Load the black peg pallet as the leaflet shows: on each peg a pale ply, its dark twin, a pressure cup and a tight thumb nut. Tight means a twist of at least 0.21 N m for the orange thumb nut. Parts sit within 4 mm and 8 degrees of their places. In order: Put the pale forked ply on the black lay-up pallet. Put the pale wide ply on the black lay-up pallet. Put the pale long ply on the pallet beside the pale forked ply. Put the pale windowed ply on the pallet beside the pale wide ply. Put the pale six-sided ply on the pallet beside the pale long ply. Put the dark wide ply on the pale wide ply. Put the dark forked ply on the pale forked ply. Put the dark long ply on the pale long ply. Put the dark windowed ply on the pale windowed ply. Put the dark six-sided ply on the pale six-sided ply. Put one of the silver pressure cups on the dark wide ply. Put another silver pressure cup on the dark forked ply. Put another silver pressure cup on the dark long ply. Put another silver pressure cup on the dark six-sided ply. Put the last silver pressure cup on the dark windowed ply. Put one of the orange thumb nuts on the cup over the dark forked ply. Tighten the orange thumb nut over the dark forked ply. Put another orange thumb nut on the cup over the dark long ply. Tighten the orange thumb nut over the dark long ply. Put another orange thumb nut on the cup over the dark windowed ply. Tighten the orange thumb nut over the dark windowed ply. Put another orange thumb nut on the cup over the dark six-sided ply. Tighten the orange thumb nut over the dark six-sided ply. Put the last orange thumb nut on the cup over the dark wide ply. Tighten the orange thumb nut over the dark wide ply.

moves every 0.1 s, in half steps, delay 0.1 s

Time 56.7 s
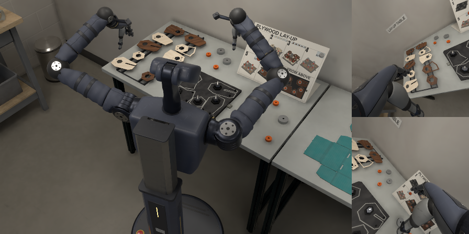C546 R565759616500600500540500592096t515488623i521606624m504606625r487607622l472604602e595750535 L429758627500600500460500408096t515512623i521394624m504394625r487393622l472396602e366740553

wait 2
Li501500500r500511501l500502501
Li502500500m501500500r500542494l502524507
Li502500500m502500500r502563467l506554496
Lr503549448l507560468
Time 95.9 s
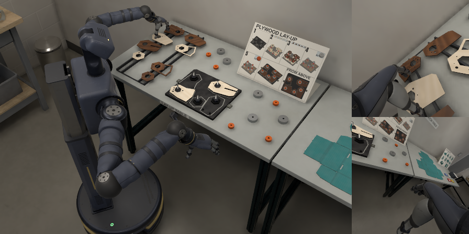C546 R513802482500600500596500529096t515488623i521606624m504606625r487607622l472604602e430768423 L467826745501600501431502428092t515507625i523400625m506400625r490460566l478461560e377774694

L500504498
L498518498
L498532496498498502500
L498534498
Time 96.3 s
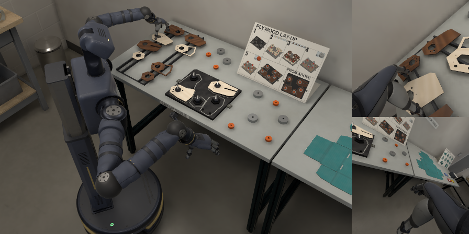C546 R513802482500600500596500529096t515488623i521606624m504606625r487607622l472604602e430768423 L467830745500600500431501427092t515507625i523400625m506400625r490460566l478461560e377774694

L500530500500500500500
L498522500
R500500500 L498514500
hold
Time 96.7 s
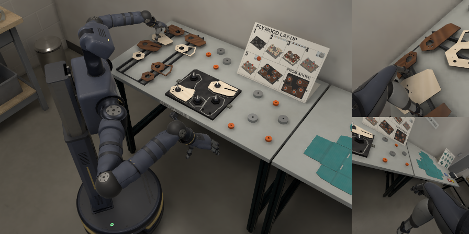C546 R513802482500600500596500529096t515488623i521606624m504606625r487607622l472604602e430768423 L467835745500600500432501427092t515507625i523400625m506400625r490460566l478461560e377775694

hold
L500500500
hold
Lt500497500i500505500m500504500
Lt500496500i500506500m500505500
Lt500496500i500506500m500505500
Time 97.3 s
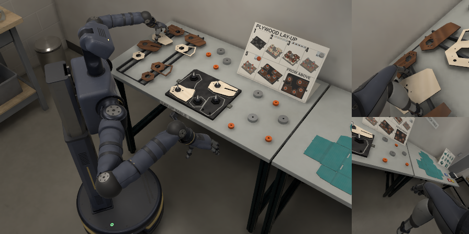C546 R513802482500600500596500529096t515488623i521606624m504606625r487607622l472604602e430768423 L467835745500600500431501427085t515504625i523405625m506403625r490460566l478461560e377775694

Lt500496500i500506500m500505500
Lt500501500i500506500m500501500
Li500501500
Lt500488501i500504500m500505500r500500499l501500499
Lt501474501i500509501m500511500r500500497l501500497
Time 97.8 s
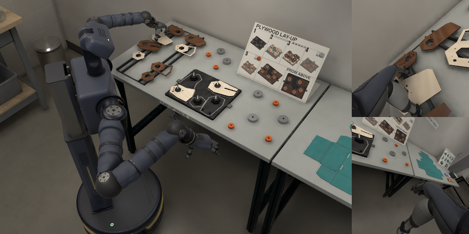C546 R513802482500600500596500529096t515488623i521606624m504606625r487607622l472604602e430768423 L467835745500600500431501427083t515505624i523409625m506405625r490460566l478461560e377775694

L500494500t501467499i499514500m500515499
L500472500t501470499i499516500m500516499r500500497l501500497
L502444494m500517499r500500497l501499497
L511424474500506500500
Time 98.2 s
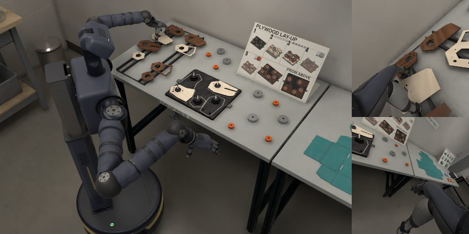C546 R513802482500600500596500529096t515488623i521606624m504606625r487607622l472604602e430768423 L467833745500600500431501427078t516500625i524409625m506405625r490460563l479461556e377775694

L524420449500514500500i499516500r500500497l500500498
R500500498 L535444420500520500500l500500498
L544476398500526500500r500499497
L547492388500528500500
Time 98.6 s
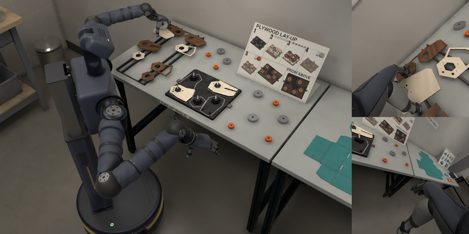C546 R513802482500600500596500529096t515488623i521606624m504606625r487607622l472604602e430768423 L472818734501600501425501434078t516500625i524409625m506406625r490460559l479461553e376773694

L547500386500528500500m500516499r500499498l500499499
L547500386498530500500
L547500388498530500500
L549500386500528500500r500499499l500499499
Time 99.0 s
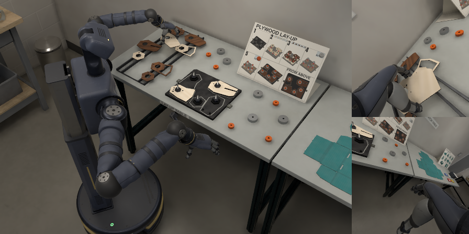C546 R513802482500600500596500529096t515488623i521606624m504606625r487607622l472604602e430768423 L484817706501600501411501455078t516500625i524409625m507406625r490459557l479459552e382775695

L549500386500528500500e552508504
L549500386498530500500
R500500500 L547500386498530500500r499498499
L547500386500528500500
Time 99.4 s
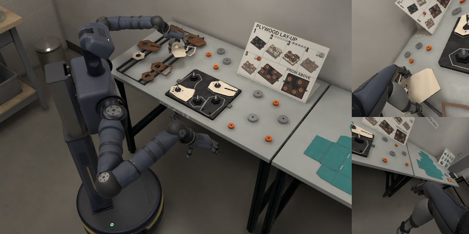C546 R513802482500600500596500529096t515488623i521606624m504606625r487607622l472604602e430768423 L495817681501600500403501475078t516500625i524409625m507406625r490458556l478459551e395778695

L549500386500528500500
L549500386498530500500e583510484
L549500386498530500500e583508480
L549498386500528498500e589508472
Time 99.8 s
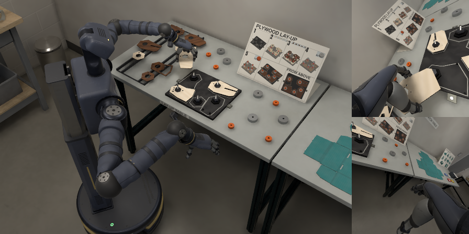C546 R513802482500600500596500529096t515488623i521606624m504606625r487607622l472604602e430768423 L506817655501600500400501498078t516500625i524409625m507406625r490457556l478459551e413781692

L547500386500528500500
L547498386500528500500
L547500386500528498500
L547500386498530498500
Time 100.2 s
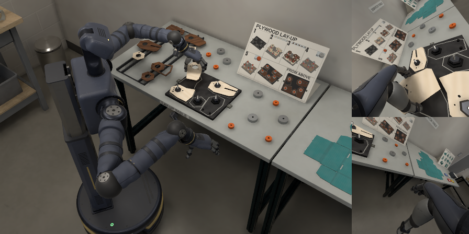C546 R513802482500600500596500529096t515488623i521606624m504606625r487607622l472604602e430768423 L517817630501600500402501519078t516500625i524409625m507406625r490457556l478459551e433783683

L547500388498530500500e582502440
L547500388500528500500e579496435
L547498388500528498500e577496427
L544502394500526498500
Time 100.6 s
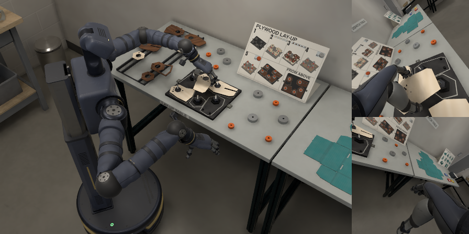C546 R513802482500600500596500529096t515488623i521606624m504606625r487607622l472604602e430768423 L528817605500600500409500541078t516500625i524409625m507406625r490457556l478459551e452783669

L538504406500522498500
L526518441498514498500
L511528476498508498500
L502522496
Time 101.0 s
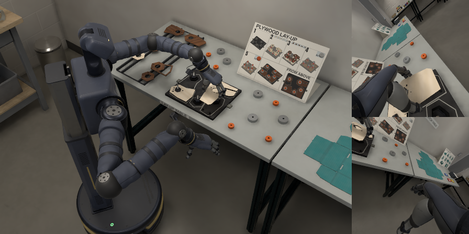C546 R513802481500600500596500529096t515488623i521606624m504606625r487607622l472604602e430768423 L535819588501600500415501553078t516500625i524409625m507406625r490457556l478459551e459784659

hold
hold
L500500498
L500504498
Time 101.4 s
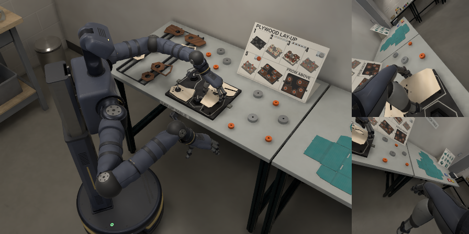C546 R513802482500600500596500529096t515488623i521606624m504606625r487607622l472604602e430768423 L535822588501600499416501554078t516500625i524409625m507406625r490457556l478459551e459786658

L500522500
L498540502500502500500
L498542502
L500536502
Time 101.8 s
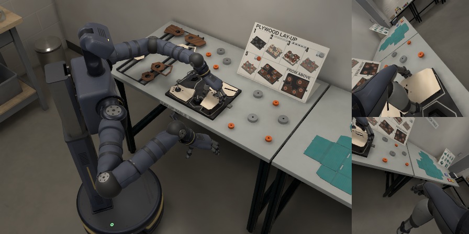C546 R513802482500600500596500529096t515488623i521606624m504606625r487607622l472604602e430768423 L535826587501600499416501555078t516500625i524409625m507406625r490457556l478459551e459788658

L500528500
L498524500
hold
hold
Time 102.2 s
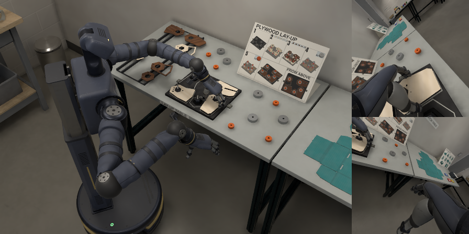C546 R513802482500600500596500529096t515488623i521606624m504606625r487607622l472604602e430768423 L535833587501600499417501555078t516500625i524409625m507406625r490457556l478459551e458792658

L500500500
hold
Lt501478500i499512500m499512499
Lt500492501i500504500m500504500
Lt500501500i500499500m500499500
L498498502t500502500i500498500m500498500
L498492502t500502500i500497500m500497500
L498470504500498502500t500503500i500496500m500496500e504476504
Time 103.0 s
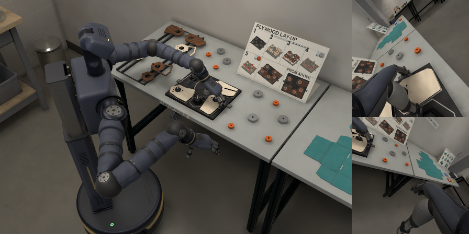C546 R513802482500600500596500529096t515488623i521606624m504606625r487607622l472604602e430768423 L535833588501600499417501555083t516503625i524407625m506404625r490457556l478459551e458792658

L496444510500496502500t500504500i500492500m500496500r500502504l500500503
L491428534500488500500t500502500i500494500r500501503l500501503
L485428563500478500500r500502506l501502506
L476452593500468500500r500501504l501501503
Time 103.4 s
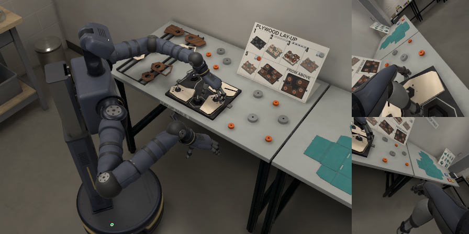C546 R513802482500600500596500529096t515488623i521606624m504606625r487607622l472604602e430768423 L534821593501600499413501549093t515507625i524399625m506399625r490458559l478459554e456784664

L471482613500462500500r500500504l500500503
L469498621500460500500r500500502l500500502e435492567
L469502621500458502500r500500502
L469500621500458502500r500500502
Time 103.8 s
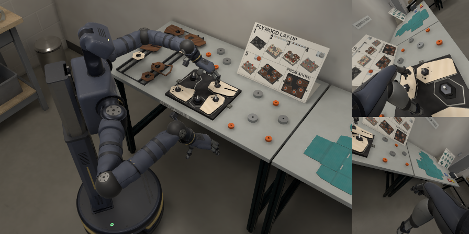C546 R513802482500600500596500529096t515488623i521606624m504606625r487607622l472604602e430768423 L528817614501600499403501526092t516507625i524399625m506399625r490459563l478460558e445783675

L469500621502458502500r500500502l501500501
L469500621502458500500r500501501
L469500621500460500500r500501501e434492537
L469500621500460502500l500501501e439488531
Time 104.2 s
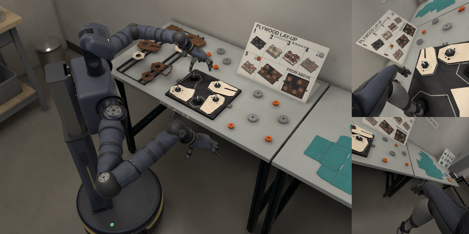C546 R513802482500600500596500529096t515488623i521606624m504606625r487607622l472604602e430768423 L520817645501600500401501489092t516507625i524399625m506399625r490459566l479460559e426782687

L469500621500458502500e441488527
L469500621502458500500
L469500621502458500500
L469500621500458500500
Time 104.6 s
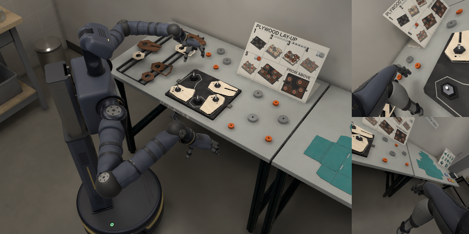C546 R513802482500600500596500529096t515488623i521606624m504606625r487607622l472604602e430768423 L513817672501600500409501458092t516507625i524399625m506399625r490460566l478461560e414780692

L469500621500458500500
L469500621502458502500
L469502617502460502500e478492505
L472516605500464500500e480492505
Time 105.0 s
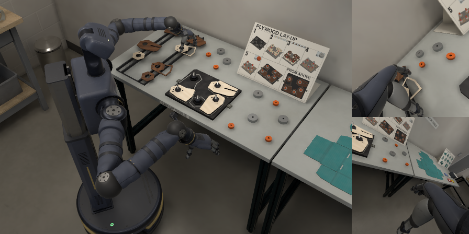C546 R513802482500600500596500529096t515488623i521606624m504606625r487607622l472604602e429767423 L505817699500600500427500432092t516507625i524399625m506399625r490460566l478461560e407779694

L478532585500470500500
L488540551502482500500
L499540518
L500526502
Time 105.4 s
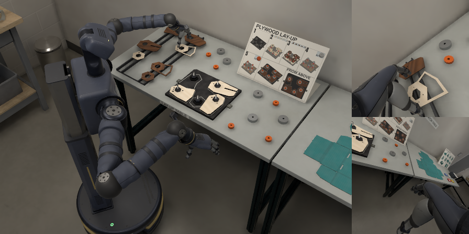C546 R513802482500600500596500529096t515488623i521606624m504606625r487607622l472604602e430768423 L501824714500600500441500419092t516507625i524399625m506399625r490460566l478461560e405780694

hold
hold
hold
L500516496500498500500t499499500i500501500
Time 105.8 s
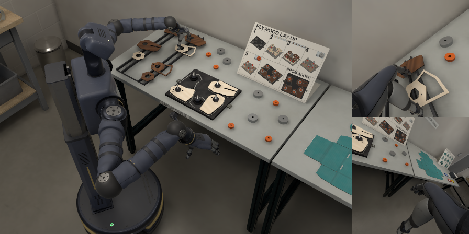C546 R513802482500600500596500529096t515488623i521606624m504606625r487607622l472604602e430768423 L501826714500600501441501420092t516507625i524399625m506399625r490460566l478461560e405781694

L498532494t500496501i500503501m500502500r500500499l500499499
L498536496t500499500i500502500r501500500l501500500
L498530498t500497500i500502500m500502500r500500499l501500500
L500522498t500493501i500504500m500504500r500500498l500500498
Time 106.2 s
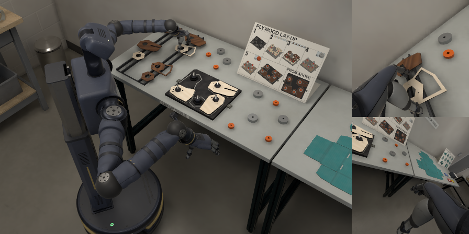C546 R513802482500600500596500529096t515488623i521606624m504606625r487607622l472604602e430768423 L501832713500600501441501419088t515504625i524402626m506401625r490460566l479461560e405783694

L500516500t500501499i500499500m500501500r499500500l500499500
Lm500499500r500500501l500500501
L500502500
Lt500502500
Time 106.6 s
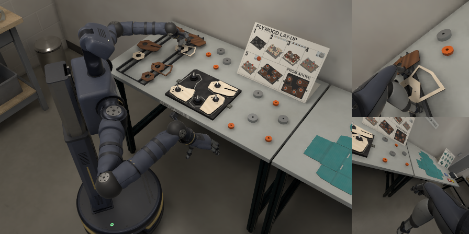C546 R513802482500600500596500529096t515488623i521606624m504606625r487607622l472604602e430768423 L501835713500600501441501419087t515504624i524401626m506402625r490460566l479461560e405784694

hold
Lt500494500i500504500m500504500
Lt500495500i500505500m500505500
Lt500496500i500504500m500505500
Lt500495500i500504500m500505500
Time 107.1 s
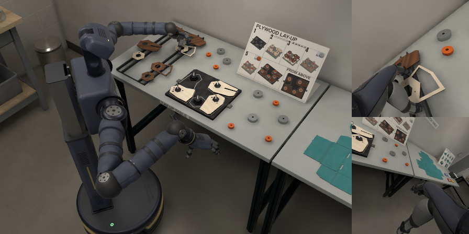C546 R513802482500600500596500529096t515488623i521606624m504606625r487607622l472604602e430768423 L501835713500600501441501419079t515500624i524406626m506406625r490460566l479461560e405784694

Li500504500m500505500
Lt500501500i500501500m500501500
Lt500489501i500504501m500505500r500500499l500500499
Lt501477500i499509501m500510499r500500497l501500497
L498494500t501468497i499514500m500514498
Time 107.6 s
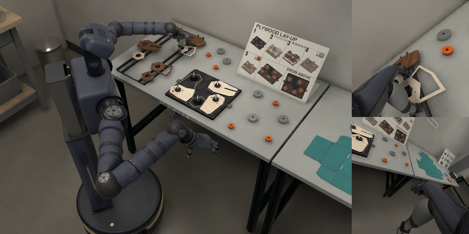C546 R513802482500600500596500529096t515488623i521606624m504606625r487607622l472604602e430768423 L501835713500600501441501419075t515498625i524408626m506408625r490460565l479461559e405784694

L498472502t501470497i499514500m499515498r500500497l501500497
L500444498500502498500t501470497i499515500m499516498r500500497l501500497
L503422480500514498500r500500497
L506416458500528500500i500515500r500500497l500500498
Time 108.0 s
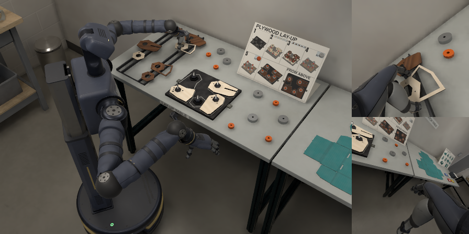C546 R513802482500600500596500529096t515488623i521606624m504606625r487607622l472604602e430768423 L501827713501600501440501420073t515496625i523408626m506408625r490460561l480461555e404781694

L509444428500546500500
L512478405500560500500r500499497l500499498e488488503
L512496397500566502500
L512500397498568500500
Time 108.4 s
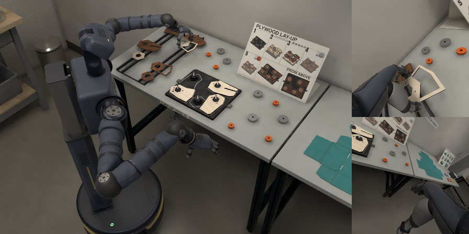C546 R513802482500600500596500529096t515488623i521606624m504606625r487607622l472604602e430768423 L503817698501600501418502443073t515496625i523409626m506408625r490460559l479461553e402779695

L512502397498568500500r499499499l500499499
L512502395498568500500
L514500395498568500500
L514500395498568500500r500499499l500499499
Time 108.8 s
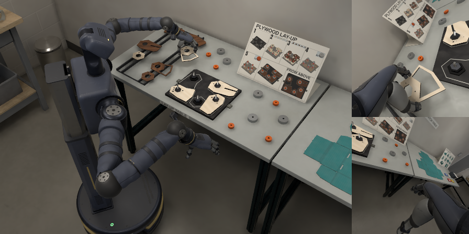C546 R513802482500600500596500529096t515488623i521606624m504606625r487607622l472604602e430767423 L506817673501600500400501498073t515496625i523409626m506408625r490459557l479459552e406780694

L512502395498568500500e542508490
L512502397500568500500e551508486
L512500405500562500500e557510482
L510506415498554500500e555510480
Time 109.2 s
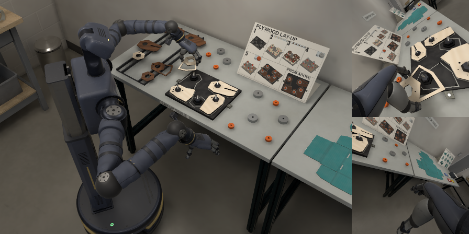C546 R513802482500600500596500529096t515488623i521606624m504606625r487607622l472604602e430768423 L509817653501600500409501542073t515496625i523409626m506408625r490458556l478458551e414781692

L506520448498536500500
L501530478500516500500
L500522494
hold
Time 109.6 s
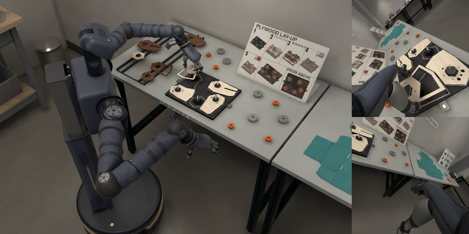C546 R513802482500600500596500529096t515488623i521606624m504606625r487607622l472604602e430768423 L510821640500600500425500566073t515496625i523409626m506408625r490458556l478458551e422784689

R500500500
R500500498
L500504500
L500522500
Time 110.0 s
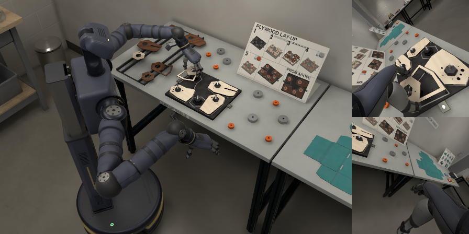C546 R513802482500600500596500529096t515488623i521606624m504606625r487607622l472604602e430768423 L510821640500600500425501566073t515496625i523409626m506408625r490458556l478458551e422784689

L500540502
L500544502
L500536500
L500530498
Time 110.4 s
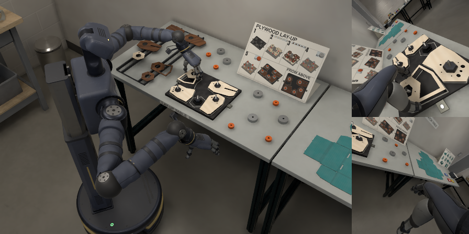C546 R513802482500600500596500529096t515488623i521606624m504606625r487607622l472604602e429768423 L511830640500600499425501566073t515496625i523409626m506408625r490458556l478458551e421788688

L500524500
L500514500
R500500502 L498504500
L498500500500498500500
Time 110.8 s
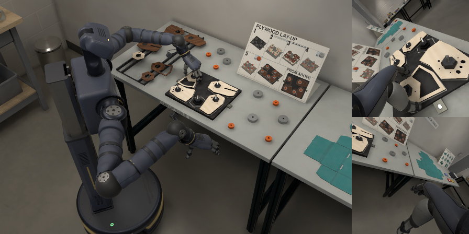C546 R513802482500600500596500529096t515488623i521606624m504606625r487607622l472604602e430768423 L511834640500600499425501566073t515497625i523409626m506409625r490458556l478458551e421789688

R500500500 L500500500
L500500500500500500500
Lt501477499i500511500m499512499r500499500
Lt500492500i500504500m500504500
Lt500501500i500499500m500499500r500501500
L500498500t500502500i500498500m500498500r500501500
